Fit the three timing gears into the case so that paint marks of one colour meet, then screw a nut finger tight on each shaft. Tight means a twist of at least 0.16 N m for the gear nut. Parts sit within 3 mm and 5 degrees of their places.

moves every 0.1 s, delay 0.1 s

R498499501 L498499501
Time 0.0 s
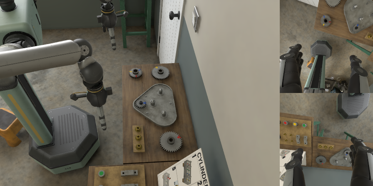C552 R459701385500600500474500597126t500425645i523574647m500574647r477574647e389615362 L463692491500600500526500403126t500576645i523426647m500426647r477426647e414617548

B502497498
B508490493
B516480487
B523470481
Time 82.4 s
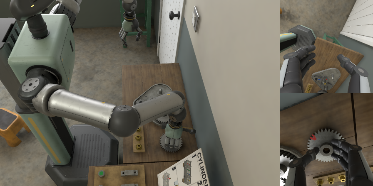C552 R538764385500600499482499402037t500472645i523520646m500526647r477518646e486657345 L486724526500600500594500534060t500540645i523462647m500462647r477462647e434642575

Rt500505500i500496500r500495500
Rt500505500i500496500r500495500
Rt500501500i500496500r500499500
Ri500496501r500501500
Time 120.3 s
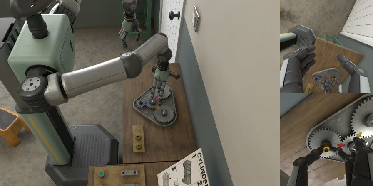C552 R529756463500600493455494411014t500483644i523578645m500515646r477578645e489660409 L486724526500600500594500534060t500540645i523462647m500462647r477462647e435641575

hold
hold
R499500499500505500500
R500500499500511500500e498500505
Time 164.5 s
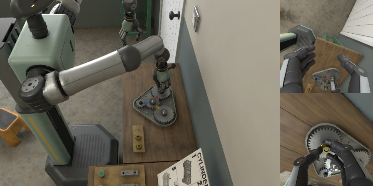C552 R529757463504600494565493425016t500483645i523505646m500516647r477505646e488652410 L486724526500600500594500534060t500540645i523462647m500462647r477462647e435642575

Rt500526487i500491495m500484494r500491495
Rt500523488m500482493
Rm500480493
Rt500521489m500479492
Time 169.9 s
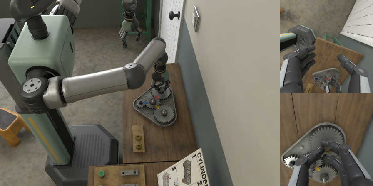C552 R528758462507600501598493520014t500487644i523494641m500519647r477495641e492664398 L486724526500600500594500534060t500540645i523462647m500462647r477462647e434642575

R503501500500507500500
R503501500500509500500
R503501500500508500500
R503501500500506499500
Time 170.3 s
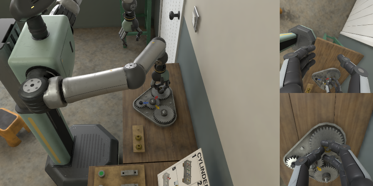C552 R527758462507600500599493512015t500487644i523494641m500519647r477495641e492665399 L486724526500600500594500534060t500540645i523462647m500462647r477462647e434642575

Rm500480493
hold
hold
Rt500518491m500484495
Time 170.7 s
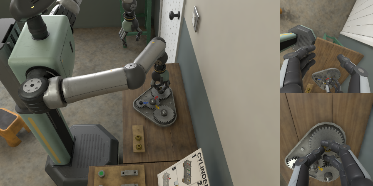C552 R528758462507600500599493509015t500487644i523494641m500519647r477495641e492665399 L486724526500600500594500534060t500540645i523462647m500462647r477462647e434642575

R503501501501501500500t500506498m500495499
Rt500499500m500501500
Ri500501500r500501500
Ri500502500r500502500
Rt500501499m500502500
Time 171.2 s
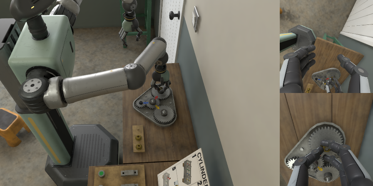C552 R528758462507600500599493509019t500483645i523495641m500520647r477495641e492665399 L486724526500600500594500534060t500540645i523462647m500462647r477462647e434642575

Rt500499499i500504500m500504500r500504500
Rt500495500i500512503m500506500r500512503
Rt500490500i500520505m500508500r500520505
Rt500487500i500521505m500509500r500524505
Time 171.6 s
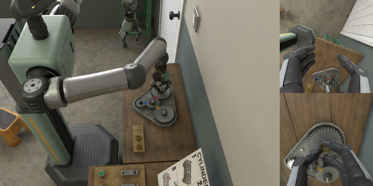C552 R529758462507600501599493508027t500480645i523502642m500524647r477503642e492665399 L486724526500600500594500534060t500540645i523462647m500462647r477462647e434642575

Rt500487499i500519503m500506499r500519503
Rt500494500i500513502m500502500
Rt500500501m500499500r500506501
Rt500504501m500498500
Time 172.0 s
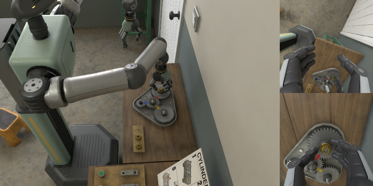C552 R529758462507600501599493508045t500468644i523523646m500531647r477524646e492665399 L486724526500600500594500534060t500540645i523462647m500462647r477462647e434642575

Ri500502500m500497499
Rm500497500
Rm500497500
hold
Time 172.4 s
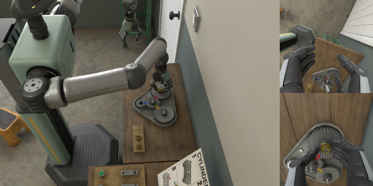C552 R529758462507600501599493508038t500472645i523525647m500527647r477525647e492665399 L486724526500600500594500534060t500540645i523462647m500462647r477462647e434642575

R499498499500498500500
R499497499500496500500
R499495499500493500500
R498493498500490500500
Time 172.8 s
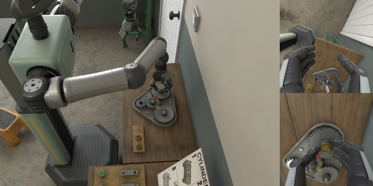C552 R529757462507600501599493514036t500472645i523526647m500526647r477525647e492664399 L486724526500600500594500534060t500540645i523462647m500462647r477462647e434642575

R498492497500488500500
R498491497500486500500e499486500
R498491496500483500500e498481500
R497490496500481500500
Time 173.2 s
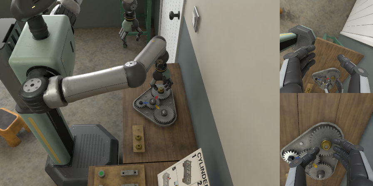C552 R528754461507600502593493535036t500472645i523526647m500526647r477525647e492658397 L486724526500600500594500534060t500540645i523462647m500462647r477462647e434642575

R496489493500481501500
R496488491500482501500
R496489488500482500500
R494490487500481500500
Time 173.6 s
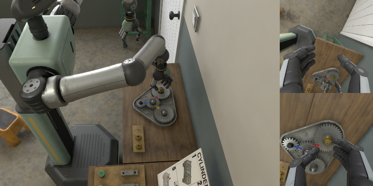C552 R527749458505600504580493560036t500472645i523526647m500526647r477525647e492653393 L486724526500600500594500534060t500540645i523462647m500462647r477462647e434643575

R493490486500481500500
R493491485500481501500e500487487
R493490484500481501500
R492491483499481500500
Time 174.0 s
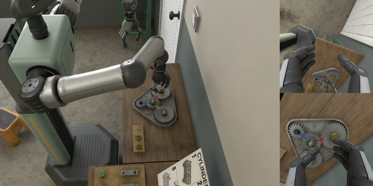C552 R524745452504600505559494581036t500472645i523526647m500526647r477525647e492647385 L486724526500600500594500534060t500540645i523462647m500462647r477462647e434641575

R491493482499482500500
R492493482500482501500
R491494481500481501500
R491495481500482500500
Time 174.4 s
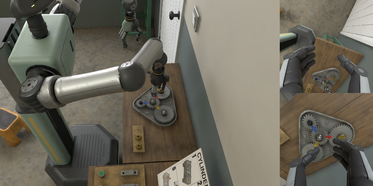C552 R521743444502600505533495594036t500472645i523526647m500526647r477525647e491643378 L486724526500600500594500534060t500540645i523462647m500462647r477462647e434642575

R491496482499482500500
R491497482499481500500
R491497483500481500500
R492498482500481500500
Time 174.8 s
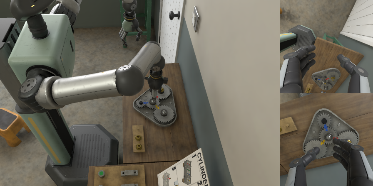C552 R517741437501600505506495600036t500472645i523526647m500526647r477525647e489640371 L486724526500600500594500534060t500540645i523462647m500462647r477462647e434642575

R492498480499481500500
R492499480499482500500
R491499481499482500500
R491499481500482500500
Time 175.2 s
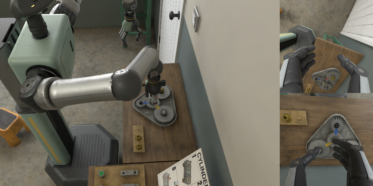C552 R514741429500600504477496597036t500472645i523526647m500526647r477525647e487638364 L486724526500600500594500534060t500540645i523462647m500462647r477462647e434642575

R491500481500481500500
R491500481499481500500
R491500481499481500500
R492501482500482500500
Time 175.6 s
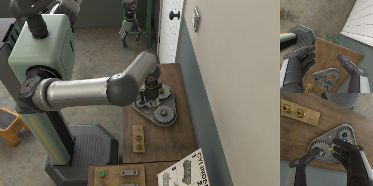C552 R511741421499600503450497587036t500472645i523526647m500526647r477525647e485636358 L486724526500600500594500534060t500540645i523462647m500462647r477462647e434642575

R492502482500482500500e494495490
R491503481499481500500
R490502481499481500500
R490502482500482500500
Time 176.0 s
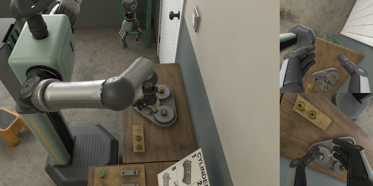C552 R507743413498600502428498569036t500472645i523526647m500526647r477525647e482634352 L486724526500600500594500534060t500540645i523462647m500462647r477462647e434642575

R491503481500482500500
R492504481500481500500
R492504482500481499500
R492505482499481499500e496505487
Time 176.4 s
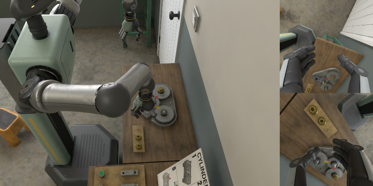C552 R504744406498600501411498546036t500472645i523526647m500526647r477525647e479633346 L486724526500600500594500534060t500540645i523462647m500462647r477462647e434642575

R492506482499481500500e497513483
R492507483500482500500
R492508483500482500500
R493508485500481499500e497512486
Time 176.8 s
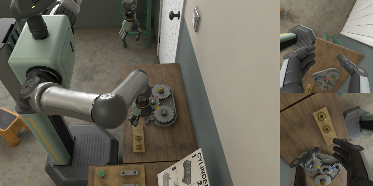C552 R501748398498600500402498519036t500472645i523526647m500526647r477525647e477637339 L486724526500600500594500534060t500540645i523462647m500462647r477462647e434642575

R493508487500481499500e498517484
R494509488500481500500
R495509489500482500500
R495509492500482500500e499511493
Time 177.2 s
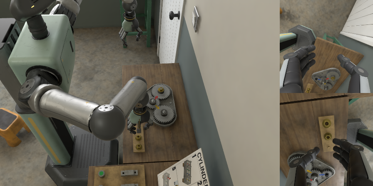C552 R498752393499600500401499490036t500472645i523526647m500526647r477525647e476642333 L486724526500600500594500534060t500540645i523462647m500462647r477462647e434642575

R496509494500481499500e500515492
R497508495500482499500
R498508496500483500500
R498508497500484500500
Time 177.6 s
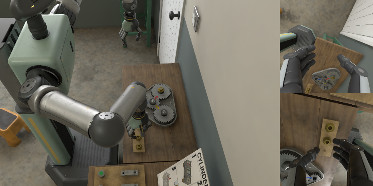C552 R497756391499600500407499463036t500472645i523526647m500526647r477525647e476646331 L486724526500600500594500534060t500540645i523462647m500462647r477462647e434642575

R498506498500487499500
R498505499500490499500
R498504499500492500500
R499503499500495500500
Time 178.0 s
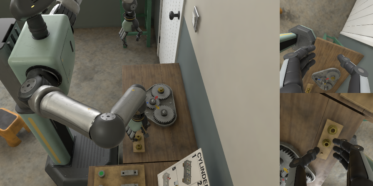C552 R497759390500600500415500448036t500472645i523526647m500526647r477525647e476647331 L486724526500600500594500534060t500540645i523462647m500462647r477462647e434642575

R499501499500497500500
hold
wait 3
R500500500
R500500501
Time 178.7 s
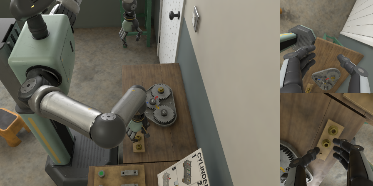C552 R497759390500600500416499446036t500472645i523526647m500526647r477525647e476648331 L486724526500600500594500534060t500540645i523462647m500462647r477462647e434642575

hold
R499499500
hold
hold
R499501499
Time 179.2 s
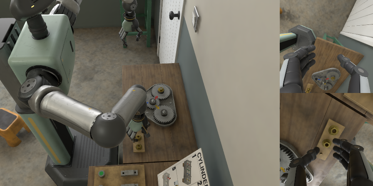C552 R497759391500600500416499446036t500472645i523526647m500526647r477525647e477648332 L486724526500600500594500534060t500540645i523462647m500462647r477462647e434642575

R499502499
R499504499500500501500
R498506498
R498507498499501501500
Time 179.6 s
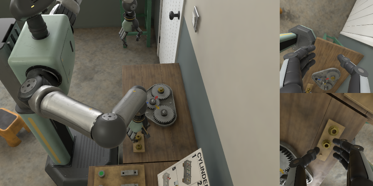C552 R497761390498600499416498446036t500472645i523526647m500526647r477525647e477649332 L486724526500600500594500534060t500540645i523462647m500462647r477462647e434642575

R499507498499501501500e504509503
R499507499499500502500e503512501
R499506499
R499505499
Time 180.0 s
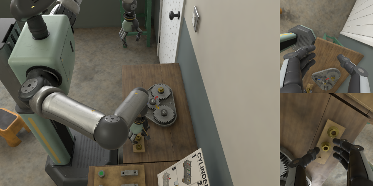C552 R497764390496600498416496446036t500472645i523526647m500526647r477525647e478653332 L486724526500600500594500534060t500540645i523462647m500462647r477462647e434643575

R498503499500500501500
R498502499
hold
hold
